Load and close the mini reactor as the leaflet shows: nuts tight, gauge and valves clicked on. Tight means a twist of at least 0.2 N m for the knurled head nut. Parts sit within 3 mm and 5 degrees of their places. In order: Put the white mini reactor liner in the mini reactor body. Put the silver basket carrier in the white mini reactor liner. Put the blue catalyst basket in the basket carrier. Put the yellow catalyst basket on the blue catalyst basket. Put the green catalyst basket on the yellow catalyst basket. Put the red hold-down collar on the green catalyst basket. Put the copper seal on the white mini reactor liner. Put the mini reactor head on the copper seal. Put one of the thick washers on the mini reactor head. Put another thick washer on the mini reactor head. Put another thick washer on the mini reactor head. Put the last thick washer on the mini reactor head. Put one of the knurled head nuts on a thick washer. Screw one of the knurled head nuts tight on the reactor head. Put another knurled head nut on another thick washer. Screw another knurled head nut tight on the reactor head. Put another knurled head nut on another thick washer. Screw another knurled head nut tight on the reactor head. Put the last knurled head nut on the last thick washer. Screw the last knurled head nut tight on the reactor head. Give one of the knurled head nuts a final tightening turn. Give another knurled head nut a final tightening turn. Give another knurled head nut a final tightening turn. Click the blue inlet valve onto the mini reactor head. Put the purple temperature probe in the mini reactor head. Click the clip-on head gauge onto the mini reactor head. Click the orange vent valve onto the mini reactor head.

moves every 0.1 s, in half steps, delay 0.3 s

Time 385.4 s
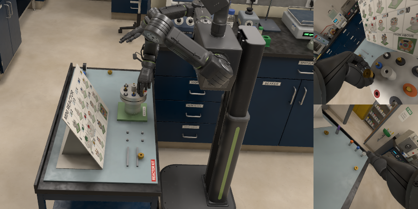C536 R487739723500600500400500495024t546587562i523620582m504626589r485622582l467603572e575695765 L500749621500600500522500598020t512479604i520447605m505446605r491466552l483467547e514654591

L502498498500636500500t500485496i498507498m500506498r500500498l500499498
L502500500500638500500t501483495m500507497r500499498e506496407
Rm500500499 L502500500500640500500t501482495i499508497e498524369
Rm500500499 L502498498502638500500r500499499l500499499
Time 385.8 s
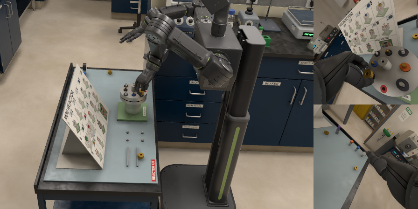C536 R488739723500600500400500495024t546587562i523620582m504626589r485622582l467603572e575695765 L500749621500600500572500569020t513479604i520447605m505447605r492466550l482467545e515652586

Rm500500499 L504498498502638500500r500499499e517542341
Rm500503496 L504498498502638502500e528562332
Rm500503496 L504500498500640502500e536578335
L504500496502638502500e541572361
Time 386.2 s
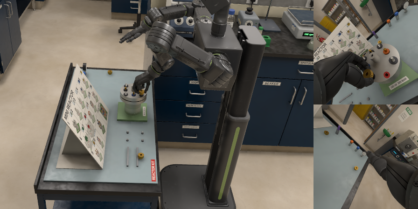C536 R487739723500600500400500495023t546587562i523620582m504626589r485622582l467603572e575695765 L500749622501600500600499500019t513479604i520448605m505447605r492465548l482466544e515653569

L502500496502616502500e534546410
L502498498504588502500e523518453
L500498498504564502500t500484495m500509497r500499499e513496487
L502498498504552500500
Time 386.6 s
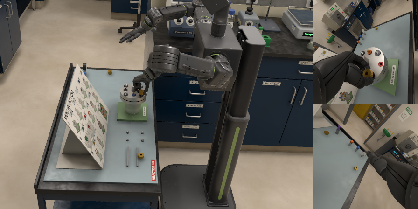C536 R487739723500600500400500495024t546587562i523620582m504626589r485622582l467603572e575695765 L501749622501600498572498431019t513478604i521446605m505446605r492465548l482465543e520663545

L502500498502548500500t499486496m500508497
L500498498502546502500t499490497i498507498m500506497e499450544
L498500500500554502500t500488497m500508497
L498500500500568502500t501486496i498508498e487610439
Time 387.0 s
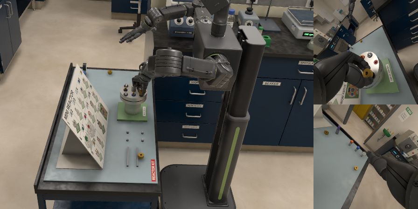C536 R487739723500600500400500495024t546587562i523620582m504626589r485622582l467603572e575695765 L501749622501600499541499409019t512477604i521446605m505445605r492464547l482465543e523664540

Rm500499500 L502498498502582500500t501482495
Rm500503496 L501498494502600498500
L502498496502616498500e466604504
L504498498502630498500t501484495i499510497
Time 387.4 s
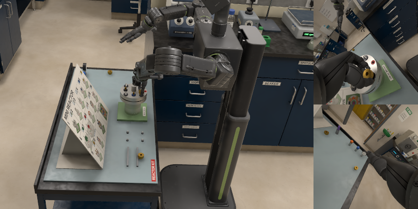C536 R488739723500600500400500495024t546587562i523620582m504626589r485622582l467603572e575695765 L501749622499600499511499401019t512479604i520447605m505447604r492464547l482465543e522663541

Rm500503496 L504498498504636498500t500486496i499510497e448552562
Rm500499500 L504498498504610498500t500494499i499504499m500503499
Rm500502497 Lt501500500i500499500m500499500
Rm500503496 L504498498500502500500t500501500i500498500e498494504
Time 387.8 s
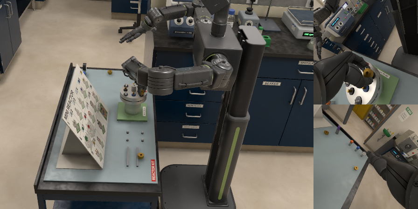C536 R488739723500600500400500495024t546587562i523620582m504626589r485622582l467603572e575695765 L501749622499600499451499413019t512477604i520446605m505446605r492464547l482465543e518682538

L502498498498440502500t500501500i500498500m500498500e524478465
L502498496498394502500t500501500i500498500m500498500e542462445
Rm500503496 L502498498500372500500t500503500i500496500m500496500e550444444
L502498498502374500500t500504500i500496500m500495500r500501504l500500501
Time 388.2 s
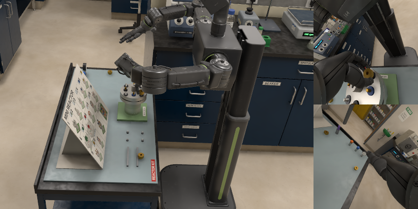C536 R487740723500600500400500495023t546587562i523620582m504626590r485622582l467603572e575695765 L501749622500600500426500432023t512480604i520444606m505445605r492464547l482465543e513685545

L502498500504386500500t500502500m500496500r500501503l500501504e536398498
L502498502504398502500m500498500r500502506
L502496500504416502500r500500503e519346584
L506494499504436500500r500500503l500500501
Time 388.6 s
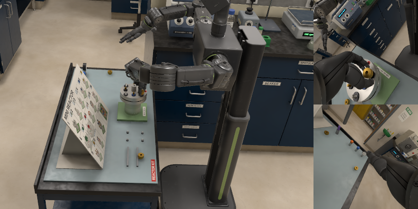C536 R488739723500600500400500495023t546587562i523620582m504626589r485622582l467603572e575695765 L500749621500600498483498401030t512483604i520440606m506440605r492465549l482465544e519677537

L510494499504454498500r500500503l501501503
L508498497502460498500t501500500e503554449
L500498496502462500500l500500501e500572446
L498498496502460502500l500500501
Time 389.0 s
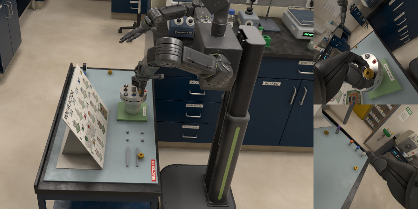C536 R488740724500600500400500495024t546587562i523620582m504626589r485622582l467603572e575695765 L500749622500600499528499404031t512483604i520439606m506439605r492465553l482466547e523657546

L498498498500462502500
Rm500499500 L502498500500452500500
Rm500503496 L502500500500426500500
L500500498500396500500e463548526
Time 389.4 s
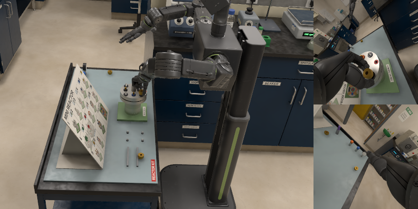C536 R487739723500600500400500495024t546587562i523620582m504626589r485622582l467603572e575695765 L501749621500600500548500412031t513483604i520439606m506439605r492466555l482467550e523665538

L498498498500374502500e446526560
Rm500503496 L500496500502364502500e439486605
L502496502500362504500e442442647
Rm500499500 L504498500498362504500e459406677
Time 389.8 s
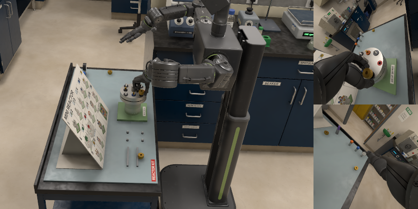C536 R488739723500600500400500495024t546587562i523620582m504626589r485622582l467603572e575695765 L501749621501600499579498439031t513483604i520439606m506439605r492466555l482467550e521674537

Rm500503497 L502498498496360502500e485390695
L502498496496360502500e511390694
L501496494496358502500e527410676
Rm500500499 L501496494498358502500t500496500i500505500m500504500
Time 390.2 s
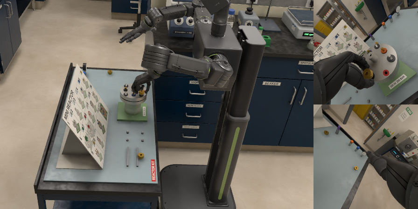C536 R487739723500600500400500495023t546587562i523620582m504625591r485622582l467603572e575695765 L501749622502600501600498510031t513483604i520439606m506439605r492466555l482467550e512668556

Rm500500499 L504496496498358502500t500495500i500506500m500505500e506492588
Rm500500499 L504498498498372500500t500495500i500506500m500505500e506498570
Rm500503496 L504500498498412500500t500501500i500506500m500505500
Rm500503496 L502500500500452500500i500506500m500505500
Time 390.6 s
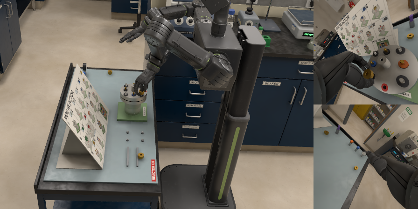C536 R488739723500600500400500495024t546587562i523620582m504627589r485622582l467603572e575695765 L500749621500600501564500577027t513481605i520442606m505441605r492466555l482467550e514654583

Li500502500m500505500
Lt501492499i499504499m500502499
L504498500t501485497i498507497m499505497r500500498l500500498
Lt502481495i498509496m499507496l501500498
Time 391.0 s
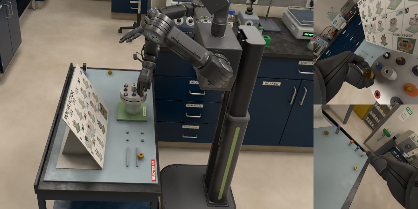C536 R487739723500600500400500495024t546587562i523620582m504626589r485622582l467603572e575695765 L500749621500600500522500598023t512481605i521447606m506446606r492466555l482467550e514654591

Lt501487496i499508497m500506497r500500497l501500498
L504498498500502500500t501488497l501500498
L504498498500532500500t501489497r500500498e494506485
L502498498500572500500r500500498l500500498e495504468
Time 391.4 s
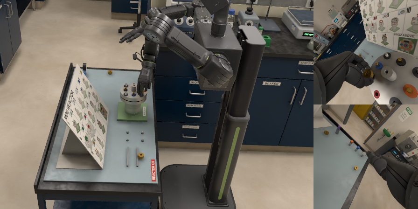C536 R487740723500600500400500495024t546587562i523620582m504626589r485622582l467603572e575695765 L500749621500600500521500598019t512478604i520447605m505446605r492466554l482467548e514654591

Rm500499500 L502498500500608500500t500488497r500500498l500500498e506484467
Rm500503496 L502498500500628500500t500486496i498509497r500500498
L502498500500636500500t501483496i498510497m499507498r500500498l500500498
L504498500500638500500t501482495r500500498l500499498e506494411
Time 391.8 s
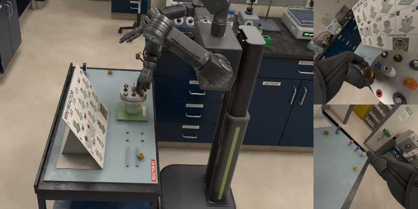C536 R487739723500600500400500495023t546587562i523620582m504626589r485622582l467603572e575695765 L500749621500600500541500591020t513479604i521447605m505446605r492466551l483467546e514654590

Rm500503496 L504498500500640500500m500507497e498522371
L504500498500638500500r499499499e502536351
Rm500499500 L504500498502638500500i497510497l500499499e515542341
Rm500503497 L504498498502638500500e528558332
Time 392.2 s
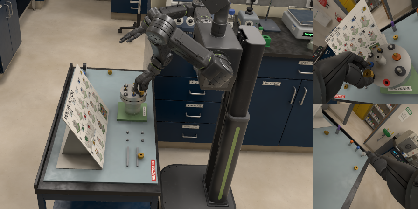C536 R488739723500600500400500495024t546587562i523620582m504626589r485622582l467603572e575695765 L500749622500600500592500539019t513478604i521448605m504447605r492466549l482467544e516650581

L504498498502640502500e536576335
L504500496502638502500t500483495i498511496r500499499l500499500e541572357
Rm500500499 L504500496502618502500e534548406
Rm500500499 L502498496502590502500e523520451
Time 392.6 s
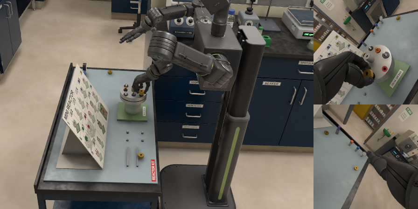C536 R487739723500600500400500495024t546587562i523620582m504626589r485622582l467603572e575695765 L501749622502600499594498465019t513478604i520447606m505446605r491465548l482465543e517656557

Rm500500499 L502498498504564502500
Rm500503496 L502500498504550500500e507476509
Rm500503496 L504500498502544500500
L502498498500542500500e501440550
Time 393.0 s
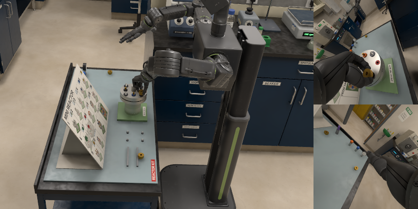C536 R487739723500600500400500495023t546587562i523620582m504626589r485622582l467603572e575695765 L501749622500600499555499416018t512477604i521447606m505445605r491464547l482465543e522665540

L498498498500546502500e496488517
L498500500500558500500
L500500498502570500500
L502498496502586498500
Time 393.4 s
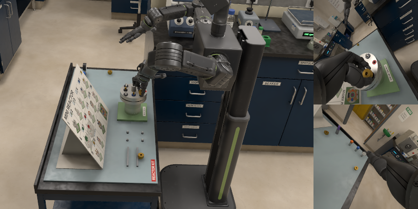C536 R487740723500600500400500495024t546587562i523620582m504626589r485622582l467603572e575695765 L501749622500600499531499405018t511477604i521447605m505445605r491464547l482465543e523659543

L502498496502604498500
L502498496502620498500
L502498496502632498500e451574548
L502498496504628496500t500488497i498508498m500505499e447540570
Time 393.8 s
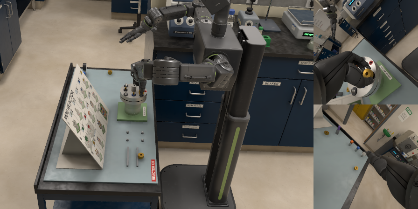C536 R488739723500600500400500495024t546587562i523620582m504626589r485622582l467603572e575695765 L501749622499600499493499400018t513478604i521447605m505446605r491464547l482465543e521672537

Rm500499500 L502498498502594496500t500497499i499502499m500502499
Rm500503496 L502498498502544498500t500501500i500499500m500500499
L502498498500474500500t500502500m500499500e510492485
L502498498500418500500t499502500i500499500m500498500
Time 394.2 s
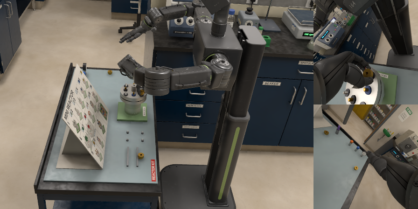C536 R488739723500600500400500495024t546587562i523620582m504626589r485622582l467603572e575695765 L501749622499600500431499427019t513477604i521447606m505445605r491464547l482465543e515685541

Rm500503496 L502498498500382500500t500502500i500498500m500498500e546458443
Rm500499500 L502498498502370500500t500504500i499494499m500495500r500500501l500500501
Rm500502497 L502498500502378500500t500503500m500496500r500500503l500502502e542408479
Rm500503496 L502498502502388500500t500501500i499496500r500501503l501502505
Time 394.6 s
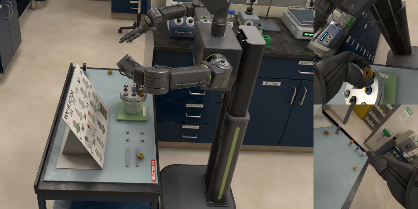C536 R487739723500600500400500495024t546587562i523620582m504626589r485622582l467603572e575695765 L501749621500600499441499419024t513480604i522444606m505443605r491464547l482465543e514684542

L502496502502404502500r500501505l500501503e522342576
L504494500504426500500r500501504e517360585
Rm500503496 L508494499504446498500r500500503l500500501
L510496497504458496500i500501500r500500502e505528469
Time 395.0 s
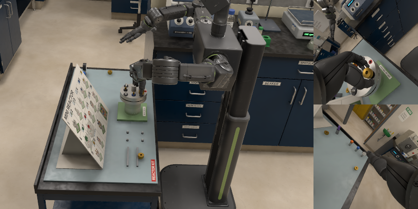C536 R488739723500600500400500495023t546587562i523620582m504626590r485622582l467603572e575695765 L500750621500600498504498400031t513483604i520438605m505439605r492465550l482467546e521671538

L504498496502462498500l500500501e500574442
L497498494502462502500l500500501
L498498496500462502500r500501501l500500501
L500498500500462502500
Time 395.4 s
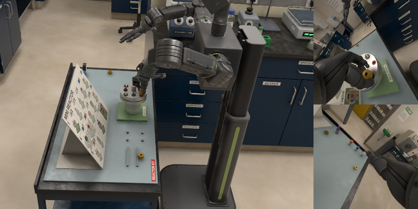C536 R488740724500600500400500495023t546587562i523620582m504626589r485622582l467603572e575695765 L501749622501600499535499406031t513482604i520439605m505439605r492466554l482467548e523658544

L502498502500446500500r500500501l501500501
L500500500500416500500l501501501e476550505
L500500498500388502500e458542537
L498498498500370502500e444518573
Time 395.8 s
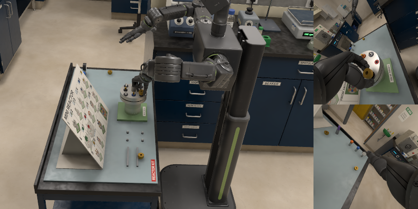C536 R488739723500600500400500495024t546587562i523620582m504626589r485622582l467603572e575695765 L501749621501600500554499416031t513482604i520439605m505439605r492467555l481467549e523668537

L500496500500364504500e438474617
Rm500499500 L502496500500362502500e449428656
Rm500503496 L504496500498362504500e466400683
L502498498496360502500e491390694
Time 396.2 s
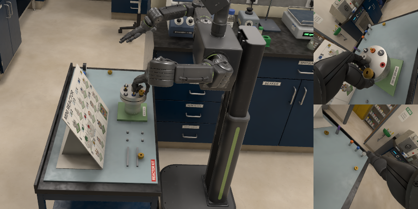C536 R487739723500600500400500495024t546587562i523620582m504626589r485622582l467603572e575695765 L501749621502600500592498460031t513482604i520439605m505439605r492466556l482467550e518675540

L504498496496360502500e517394693
Rm500503496 L501498494496358502500e526422664
L501496494496358502500t500495500i500505500m500504500
Rm500499500 L504496496498358502500e505496582
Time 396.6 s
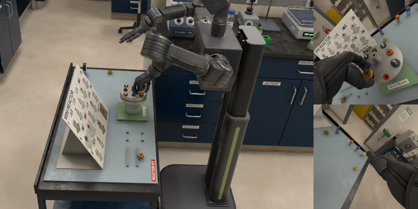C536 R487739723500600500400500495024t546587562i523620582m504626589r485622582l467603572e575695765 L501749622502600501594498534031t513482604i520439605m505439605r492466556l482467550e511663566

Rm500503497 L504498498498382500500i500506500m500504500e505500560
L504500500500424500500t500501500i500506500m500504501
L502500500i500506500m500504501
Rm500500499 Li499502500m500505500
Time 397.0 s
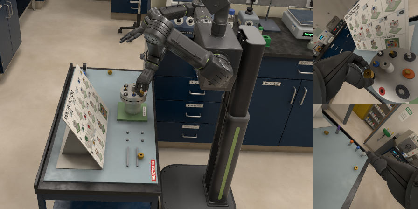C536 R488739723500600500400500495023t546587562i523620582m504625591r485622582l467603572e575695765 L501749621500600500544500590025t512481605i520444605m505443605r492466556l482467550e514654587

Rm500500499 Lt501496499i499503499m500502499
Rm500500499 Lt501489498i499506498m500504498r500500498l500500499
Rm500503496 Lt502483496i499509497m500507497l500500498
Rm500503496 Lt501487497i499508497m500506497r500500497l501500498
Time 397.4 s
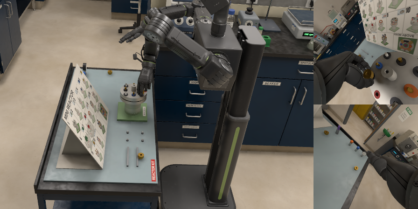C536 R487739723500600500400500495024t546587562i523620582m504627589r485622582l467603572e575695765 L501749621500600500521500598022t512481605i520447606m505446606r492466556l482467550e514654591

Ll501499498
Lt501488497m500507497r500500498l501500498
L502498498500522500500i498507498r500500498l500500498e495504489
L502498500500564500500r500500498l500500498e493506471
L500498500500602500500m499506498r500500498l500500498e504488467
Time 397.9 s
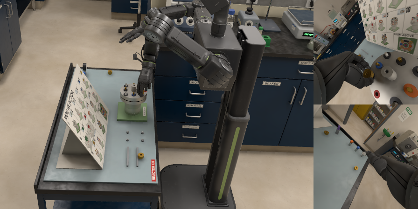C536 R487739723500600500400500495024t546587562i523620582m504626589r485622582l467603572e575695765 L501749621500600500521500598019t512479604i521448605m505446605r492466553l483467547e514654591

L502498500500626500500
L502498500500634500500t501486496i498508497m499507497r500500498l500499499
L504498500500638500500t501484496i498509497m500507497r500499498l500499499e509488419
Rm500499500 L504498500500638500500t501483495i498510497m500508497e497522376
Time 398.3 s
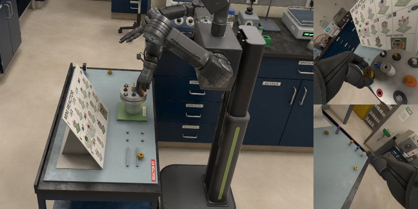C536 R487740723500600500400500495024t546587562i523620582m504626589r485622582l467603572e575695765 L500749621500600500546500589019t513479604i520448605m505446605r492466551l482467545e514654588

Rm500503496 L504498500502638500500t500483495i499510497r500499499l500499499
L504498500502638500500r500499499e514538348
L504498500502638502500e524554336
Rm500503496 L506500497502638502500e534574333
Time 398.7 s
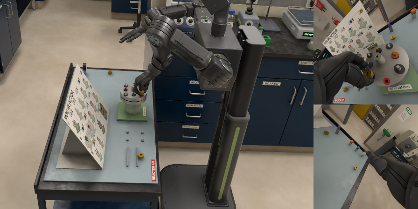C536 R488739723500600500400500495023t546587562i523620582m504625590r485622582l467603572e575695765 L500749622501600500594499534019t513478604i520448605m505447605r492466549l482466544e515652577

L504500496502638502500e540574353
Rm500499500 L504500496502624502500r499499499e537552395
Rm500503497 L502498496502596502500e526526443
L502498496504568502500e516502478
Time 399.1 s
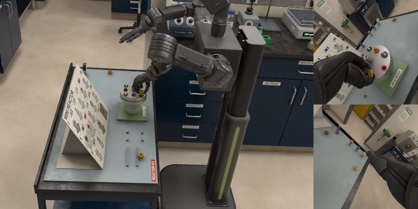C536 R487739723500600500400500495024t546587562i523620582m504626589r485622582l467603572e575695765 L501749622501600499591498459018t512478604i520448605m505446605r492465548l482465543e518659552

L502500498504552500500e507480505
Rm500500499 L504500498502546498500
Rm500500499 L502500496502544498500e500436552
Rm500500499 L498500498500544500500e496480523
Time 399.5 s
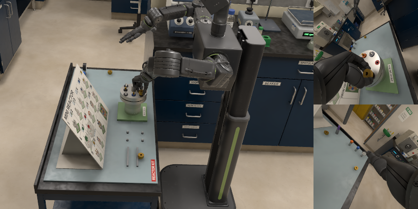C536 R487740723500600500400500495024t546587562i523620582m504627588r485622582l467603572e575695765 L501749622500600499553499415018t512478604i521448606m505446605r491464547l482465543e523665539

Rm500503496 L498500498500556502500
Rm500503496 L500500498500568502500
L502498496502584498500
L502498496502602496500
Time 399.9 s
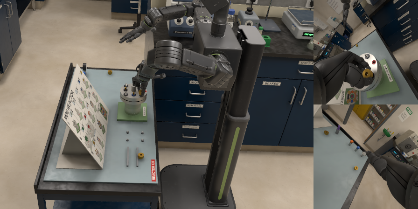C536 R487740723500600500400500495023t546587562i523620582m504626590r485622582l467603572e575695765 L501749622501600499529499404018t512478604i521448605m505446605r491464547l482465543e523658544

L502498496502620496500e463604510
L502498496504632496500e452576543
L502498496504630498500t499488497i498508498m500506498e449542566
L502498498504596498500t500496499i499503499m500502499
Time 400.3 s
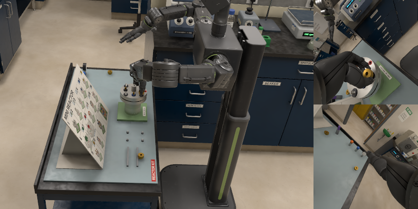C536 R488739723500600500400500495024t546587562i523620582m504626589r485622582l467603572e575695765 L501749622499600498487498401018t513478604i521448606m505446605r491464547l482465543e521676536

L502498498502556498500t500501500i500500499m500500499
Lt500502500i500499500m500499500
L502498498t499502500i500499500m500498500
Rm500499500 Lt499502500i500498500m500498500
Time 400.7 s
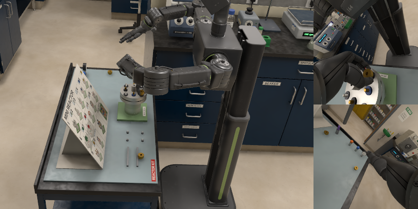C536 R487739723500600500400500495024t546587562i523620582m504626589r485622582l467603572e575695765 L501749622499600500428499431019t513478604i521447606m505446606r491464547l482465543e513685544

Rm500503496 Lt500505500i500494500m500494500r500501501l500500501
Lt500503500i500493500m500495500r500500503l501502502
Lt500501500i499495500r500501503l500502504
Rm500503496 Li499499500r500501506l500501503
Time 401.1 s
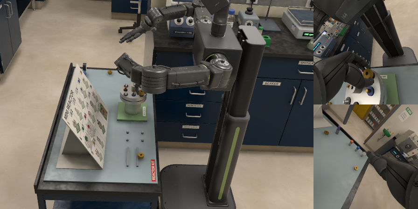C536 R488739723500600500400500495023t546587562i523620582m504625590r485622582l467603572e575695765 L501749621500600500421500439024t513480604i521445606m505443605r491464547l482465543e512686546

Rm500499500 L502498498500492500500m501500500
Rm500502497 L502500498500456500500r500501504l501500501e517486474
Rm500503496 L502500498500416500500t499500500r500500502l501500501
L502500498500384500500r500500501l500500501
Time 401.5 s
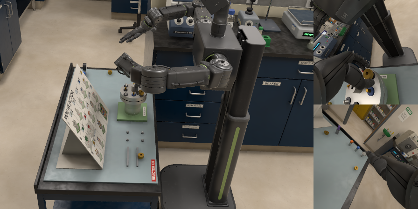C536 R487739723500600500400500495024t546587562i523620582m504626589r485622582l467603572e575695765 L501749622500600500421500439032t513483604i520439606m505439605r491465551l482467546e512686546

L502498498500372502500l500500501e550438446
Rm500503496 L502496500502378502500l500500501
L502496502502390502500l500500501e532382513
L502496502504402500500l500500501
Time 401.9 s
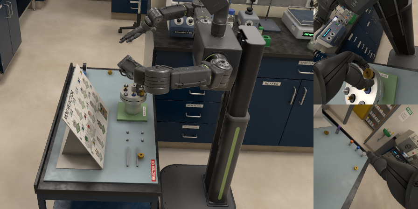C536 R487740723500600500400500495023t546587562i523620582m504626590r485622582l467603572e575695765 L501749621500600499447499415031t513483604i520439606m506439605r491466555l482467548e516683540

L502496500504422500500l501500501e517358583
L508496499504442498500l501500501
L510496499504456498500e506516479
L506496497502460498500e502566443
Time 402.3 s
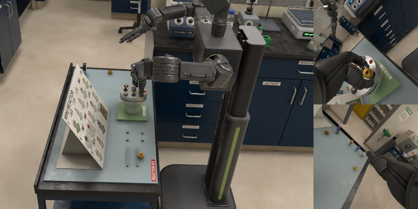C536 R488739723500600500400500495023t546587562i523620582m504626589r485622582l467603572e575695765 L500750622499600498509498400031t512483604i520439606m506439605r491466555l482467549e522666540

L499498494502460502500
L498498496500460502500
L498498498500460502500
L500498500500442500500
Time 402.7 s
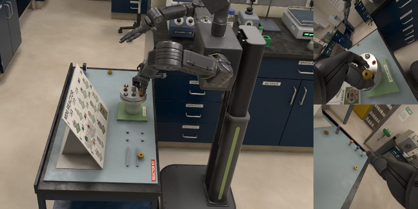C536 R488740723500600500400500495024t546587562i523620582m504626589r485622582l467603572e575695765 L501749622501600499537499407031t512483604i520439606m506439605r491466555l482467550e523661542

Rm500499500 L500498500500412500500e475550507
Rm500503496 L500498498500386500500e458540537
L500498498502370502500e444514577
L500498500500364504500e437470622
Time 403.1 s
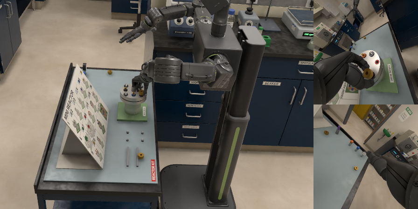C536 R488739723500600500400500495024t546587562i523620582m504626589r485622582l467603572e575695765 L501749621501600499558499418031t512483604i520439606m506439605r491466555l482467550e523670536

Rm500503496 L502498502500362504500e447426663
L502498500498360504500e466400687
Rm500499500 L502498498496360502500e495388696
Rm500503497 L503496494496360502500e521394691
